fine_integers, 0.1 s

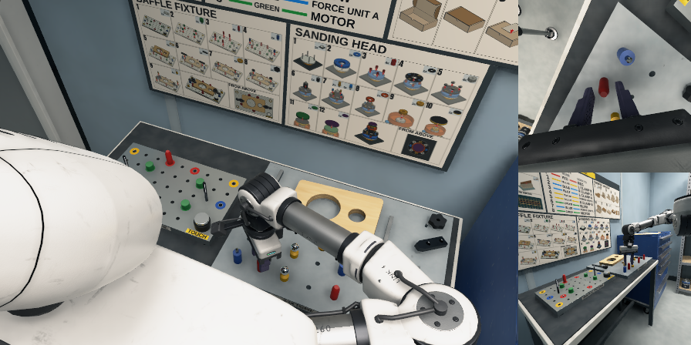R 546 -16 67, 0 0 -100, 70 71 0, 34. Base. Camera 97 -208 887, 62 27 -74, 39 -92 0
54558,-1593,6713,-11963,-29008,2,3413,0,0,0

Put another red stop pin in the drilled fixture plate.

54593,-1685,5113,-11972,-29034,-1,3413,3,0,0
